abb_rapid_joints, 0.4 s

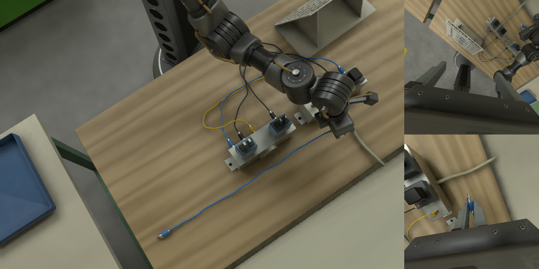R joints 31 1 14 79 -13 -93 -51, 649 -321 141, 30 3 -95, 74 -64 21, 12. L joints 147 -4 -122 93 -49 56 -169, 457 1 571, 0 0 -100, 0 -100 0, 110. Torso joints 940. Base. Camera 535 -691 1111, -19 18 -96, 87 48 -8
T_ROB_R: MoveAbsJ [31.0,0.9,13.6,78.7,-12.8,-92.7,-50.5], vmax, fine, tool0;
T_ROB_R: g_MoveTo 11.8;
T_ROB_L: MoveAbsJ [147.5,-3.5,-122.1,92.9,-49.1,55.6,-169.4], vmax, fine, tool0;
T_ROB_L: g_MoveTo 110.0;
Set_torso [940.3];
Set_base [0.0,0.0,0.0];

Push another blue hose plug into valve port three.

T_ROB_R: MoveAbsJ [27.1,4.4,10.2,91.9,-10.0,-93.9,-44.4], vmax, fine, tool0;
T_ROB_R: g_MoveTo 0.0;
